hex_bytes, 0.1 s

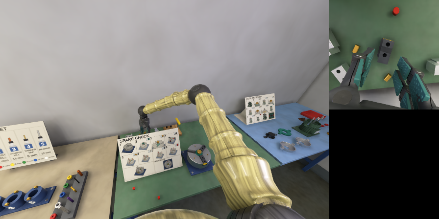R -177 748 721, -1 100 -6, -99 0 13, 50. Base. Camera 832, 0 57 82, 100 0 0

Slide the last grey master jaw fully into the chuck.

7F77FF8718008008008E9800800800
